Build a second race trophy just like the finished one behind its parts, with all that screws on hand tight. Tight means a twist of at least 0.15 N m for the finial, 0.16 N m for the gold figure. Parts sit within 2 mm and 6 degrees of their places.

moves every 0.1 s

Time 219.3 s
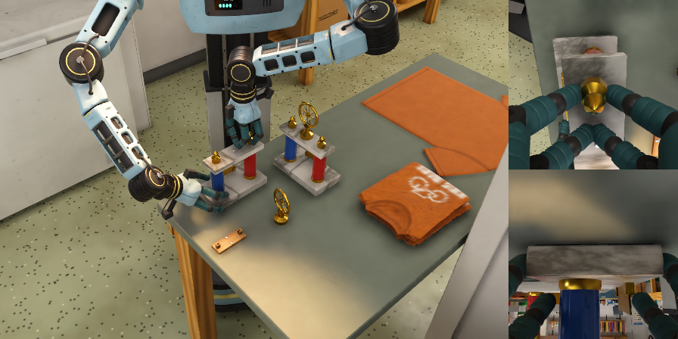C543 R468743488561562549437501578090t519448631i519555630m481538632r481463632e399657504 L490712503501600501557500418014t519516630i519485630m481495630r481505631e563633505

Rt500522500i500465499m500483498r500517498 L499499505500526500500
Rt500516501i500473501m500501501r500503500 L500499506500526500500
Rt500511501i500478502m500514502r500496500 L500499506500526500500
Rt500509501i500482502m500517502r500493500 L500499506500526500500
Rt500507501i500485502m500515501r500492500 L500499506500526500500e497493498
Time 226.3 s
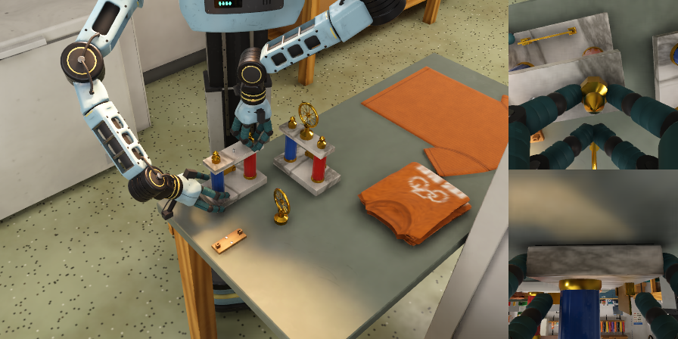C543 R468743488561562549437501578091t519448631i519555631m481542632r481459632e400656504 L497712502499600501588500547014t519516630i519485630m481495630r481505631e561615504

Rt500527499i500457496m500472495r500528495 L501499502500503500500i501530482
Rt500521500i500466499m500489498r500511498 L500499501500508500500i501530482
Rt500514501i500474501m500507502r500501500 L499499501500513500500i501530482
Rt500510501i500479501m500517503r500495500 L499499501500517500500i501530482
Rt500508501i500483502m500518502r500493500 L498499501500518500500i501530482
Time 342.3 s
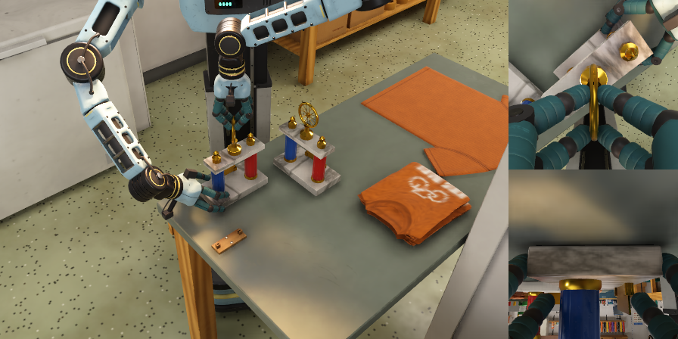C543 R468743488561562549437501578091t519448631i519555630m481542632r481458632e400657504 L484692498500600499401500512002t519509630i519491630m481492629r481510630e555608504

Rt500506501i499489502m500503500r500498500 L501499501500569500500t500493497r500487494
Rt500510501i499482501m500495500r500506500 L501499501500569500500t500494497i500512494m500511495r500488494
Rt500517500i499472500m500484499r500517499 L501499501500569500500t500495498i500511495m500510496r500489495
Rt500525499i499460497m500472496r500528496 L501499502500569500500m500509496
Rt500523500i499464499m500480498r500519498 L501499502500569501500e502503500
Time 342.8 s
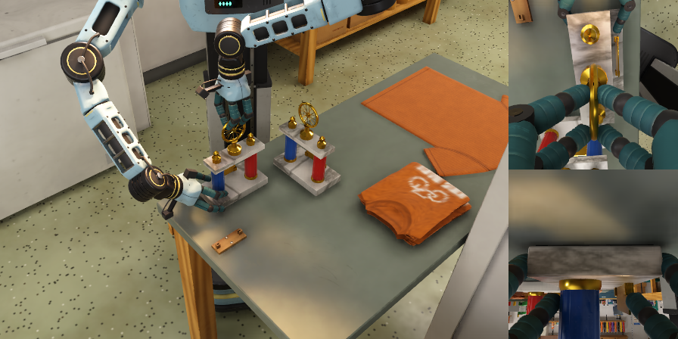C543 R468743488561562549437501578089t519449631i519555631m481531631r481466632e400657504 L484692498500600500453500588002t519510630i519491630m481492630r481510630e556610503

Rt500516501i499473501m500498500r500504500 L501499502500570501500
Rt500511501i499478501m500512502r500497500 L501499502500569500500
Rt500509501i499482502m500517502r500493500 L501499502500569500500
Rt500507501i499485502m500515501r500492500 L501499502500569500500
Rt500506501i499487502m500512500r500493500 L501499502500565500500t500495498i500510495r500490495
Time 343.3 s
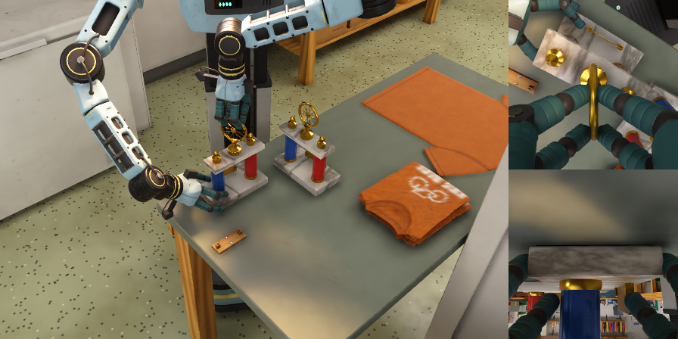C543 R468743488561562549437501578091t519448631i519555630m481537632r481462632e400657504 L485692498499600500545500589002t519510630i519491630m481492630r481510630e557612503

Rt500505501i499489502m500509500r500493500 L501499502500557500500m500509496
Ri499490501m500507499 L501499502500543500500r500490496
Rt500508501i499485501m500499500r500501500 L501499502500526500500i500511495
Rt500513501i499477501m500490500r500510500
Rt500520500i499467499m500479498r500521498
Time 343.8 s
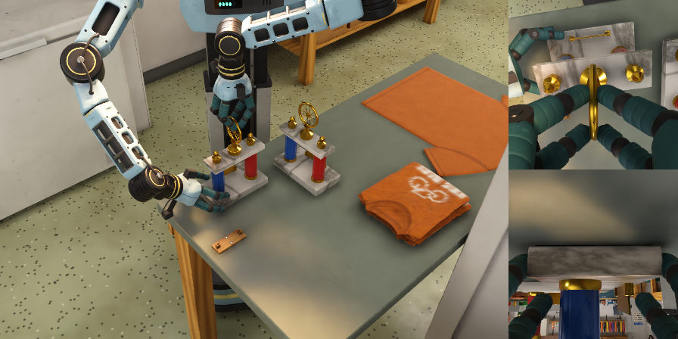C543 R468743488561562549437501578091t519448631i519555630m481542632r481459632e400657504 L485692498500600501586500551002t519509630i519491630m481491630r481510630e557613503

Rt500523499i499463498m500478497r500522497 L502499502500501500500
Rt500518500i499471500m500491499r500509499
Rt500512501i499477501m500506501r500499500
Rt500508501i499483502m500516502r500493501 Lt500497499i500508497m500507497r500492497
Rt500507501i499486502m500516501r500491500 Lt500499500i500503499m500503499r500497499
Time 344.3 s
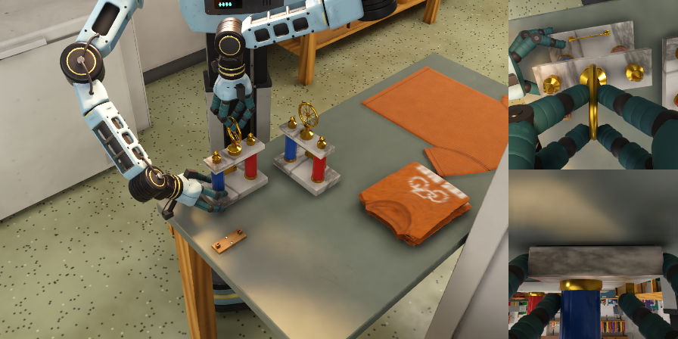C543 R468743488561562549437501578090t519449631i519555630m481532632r481464632e400657504 L485692498500600501587500550002t519509630i519491630m481491630r481510630e557613503

Rt500506501i499488502m500513500r500492500 Lt500501500i500499500m500499500r500501500
Rt500505501i499490502m500509500r500493500 Lt500503500i500497500m500497500r500503500
Rm500506500r500495500 Lt500505500i500496500m500496500r500505500
Rt500508501i499485502m500499500r500501500 Lt500516501i500483500m500483500r500516501
Rt500513501i499477501m500489500r500511500 Lt500524501i500475500m500474500r500524501
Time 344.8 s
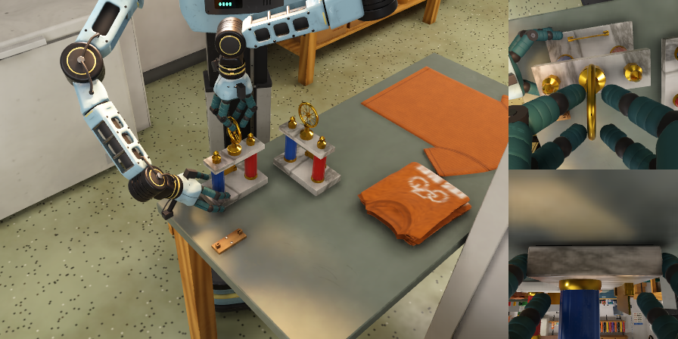C543 R468743488561562549437501578091t519448631i519555631m481545632r481455632e400657504 L485692498500600501587500550016t519517630i519484631m481485630r481516630e557613503

Rt500521500i499466499m500477498r500523498 Lm500478501
Rt500526499i499459497m500473496r500527496 Li500488500m500487500
Rt500521500i499467499m500487498r500513498 Lt500504500r500506500
Rt500514501i499475501m500505501r500502500 Lt500502500m500498500
Rt500510501i499479501m500516502r500496500
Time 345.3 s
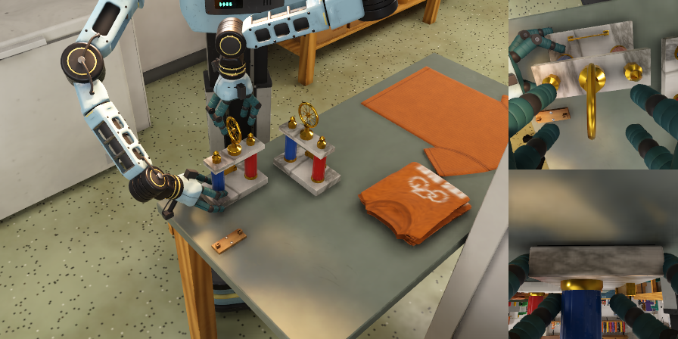C543 R468743488561562549437500578090t519450631i519556630m481523630r481467632e400657504 L485692498500600501587500550056t519536631i519464631m481463631r481536631e557613503

Rt500508501i499483502m500517502r500493500 L500499502500499500500i500499500
Rt500507501i499486502m500514501r500492500 L500500501500493500500
Rt500506501i499488502m500511500r500492500 L500500501500484500500
Rt500505501i499490502m500508500r500493500 L501500501500467500500e498496500
Rt500506501i499489502m500504500r500497500 L501500502500451500500
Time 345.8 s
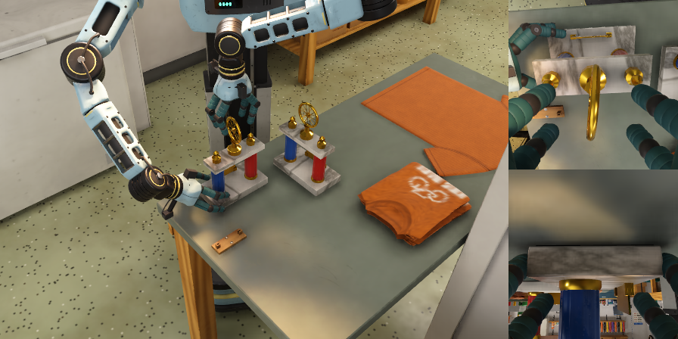C543 R468743488561562549437501578091t519448631i519555631m481543632r481457632e400657504 L485692498500600501578500562057t519537631i519463631m481463631r481537631e557613503

Rt500510501i499482501m500496500r500504500 L501500501500439500500
Rt500516500i499473500m500485499r500515499 L501500501500433500500
Rt500524500i499461498m500474497r500527497 L501500501500432500500
Ri499463498m500479497r500521497 L501499501499431500500
Rt500518500i499471500m500495499r500507499 L501499502499431500500e498495501
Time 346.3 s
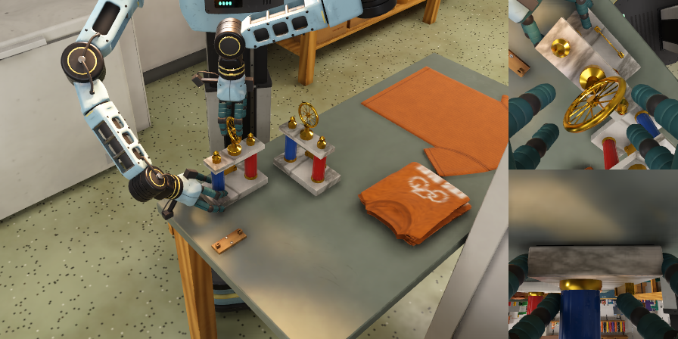C543 R468743488561562549437500578089t519449631i519555630m481524630r481467632e400657504 L484692498500600500501500600057t519537631i519463631m481463631r481537631e556611503

Rt500512501i499477501m500510502r500499500 L500499502499431500500
Rt500509501i499481502m500516502r500494500 L500500502500431500500
Rt500507501i499485502m500516501r500492500 L500499502500431500500
Rt500506501i499487502m500513500r500492500 L501500501500431500500
Rt500506501i499489502m500510500r500493500 L501500501500431500500
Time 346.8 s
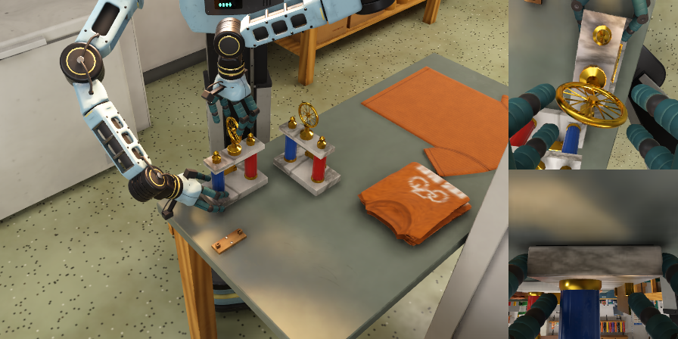C543 R468743488561562549437501578091t519448631i519555630m481540632r481460632e399657504 L483692498500600500418500558057t519537631i519463631m481463631r481537631e556610504

Rt500505501i499490502m500507500r500494500 L502500501500431500500e498493501
Rt500507501i499486502m500501500r500499500 L501500501499432500500
Rt500512501i500479501m500492500r500508500 L502499502499435500500
Rt500519500i500468499m500480498r500520498 L501499502500441500500
Rt500527499i500457496m500471496r500530495 L501499502500457500500
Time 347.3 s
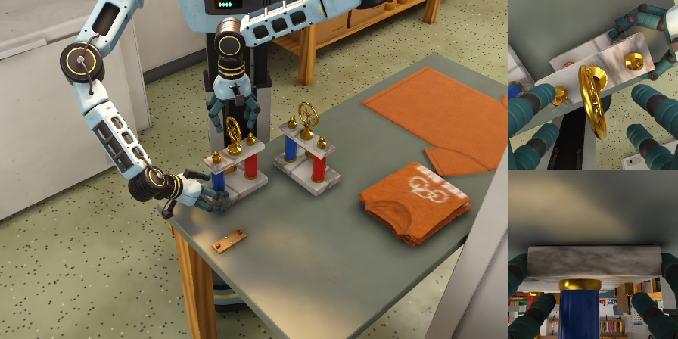C543 R468743488561562549437501578090t519448631i519554631m481537632r481463632e400657504 L483692497500600499405500470057t519537631i519463631m481463631r481537631e555607504

Rt500522500i500464499m500483498r500517498
Rt500516501i500473501m500501501r500504500 L501500501
Rt500511500i500478501m500514502r500497500 Lt500495500i500505500m500505500r500495500
Rt500509501i499482501m500518502r500494500 Lt500498500i500502500m500502500r500498500
Rt500507501i499485502m500515501r500492500 L501499501500500500500t500492499i500512498m500512498r500488498
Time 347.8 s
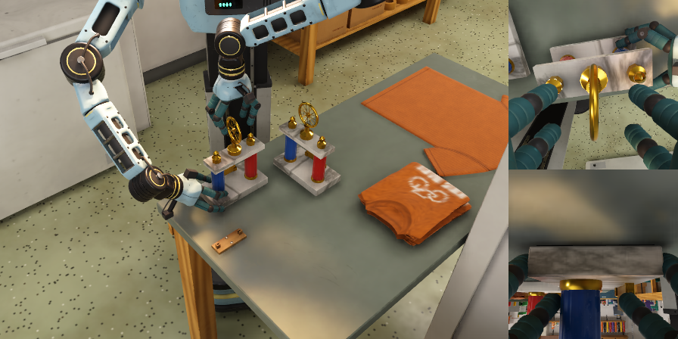C543 R468743488561562549437501578090t519448630i519555630m481532632r481464632e400657504 L483692497501600499413500450052t519534631i519465631m481465631r481534631e554606504

Rt500506501i499488501m500512500r500492500 Lt500495500i500505500m500505500r500495500
Rt500506501i499490501m500509500r500493500 Lt500495500i500505500m500505500r500495500
Rt500505501i499491501m500507499r500495500 Lt500496501i500503501m500503501r500497501
Rt500507501i499487502m500501500r500499500 L501500502t500494499i500510498m500510498r500490498
Rt500511501i500480502m500493500r500507500 Lt500498500i500502500m500502500r500498500
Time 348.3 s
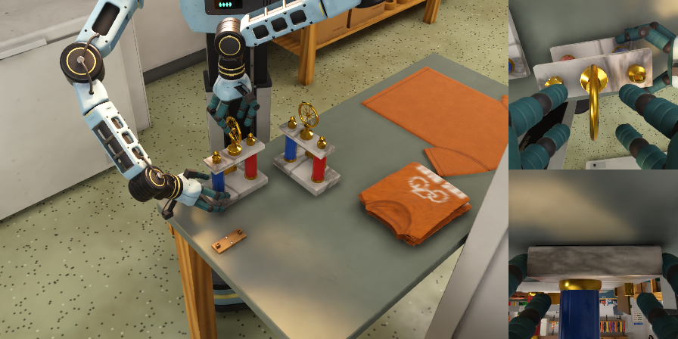C543 R468743488561562549437501578091t519447631i519555630m481545632r481456632e400657504 L484692497501600500413500450036t519526631i519474631m481474631r481526631e554606504

Rt500517500i500471500m500483499r500517499 Lt500494499i500508499m500508499r500492498
Rt500522500i500465499m500478498r500522498 Lt500498501i500501501m500501501r500498501
Rt500518500i500471500m500488499r500512499 Lt500489501i500510501m500510501r500490501
Rt500513501i500478501m500502500r500500501 Lt500489501i500510501m500510501r500491501
Rt500510501i500482501m500512501r500495500 Lt500495498i500507498m500507498r500493498
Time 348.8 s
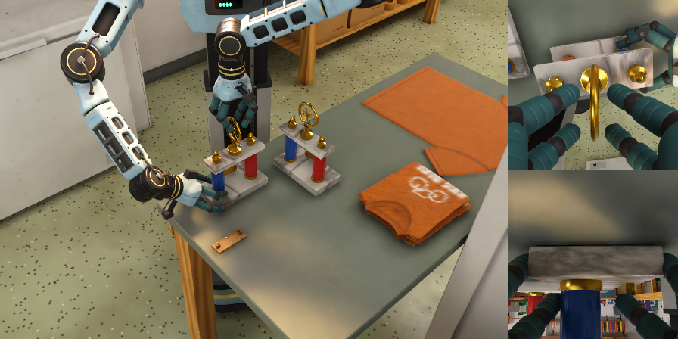C543 R468743488561562549437500578090t519449630i519555630m481528631r481466632e400657504 L484692497501600500413500450016t519516632i519484631m481484631r481516631e554607504

Rt500508501i499485502m500514501r500493500 Lt500488495i500519493m500519493r500481493
Rt500506501i499487502m500512501r500492500 Lt500496499i500504499m500504499r500496499
Rt500505501i499489502m500509500r500493500 Lt500491498i500511496m500511496r500488496
Ri499490502m500507500r500494500 Lt500486494i500519490m500519490r500480489
Rt500506501i499488502m500503500r500498500 Lt500484492i500522487m500523487r500476486
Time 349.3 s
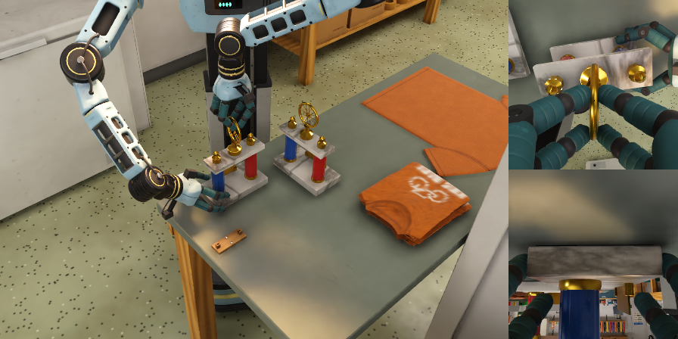C543 R468743488561562549437501578091t519447631i519555631m481544632r481456632e400657504 L483692497501600500413500450001t519510630i519492629m481491629r481509630e554606504

Rt500511501i500481501m500495500r500506500 L501500501500501500500t500487493i500520489m500520489r500479488
Rt500517501i500471500m500483499r500517499 L501499501500511500500t500488494i500518490m500518490r500481490
Rt500526499i500459497m500472496r500528496 L502499501500524500500t500489495i500517491r500482491
Rt500523499i500464498m500480497r500519497 L502499501500542500500m500517491
Rt500517500i500473500m500498500r500505499 L501499501500555501500
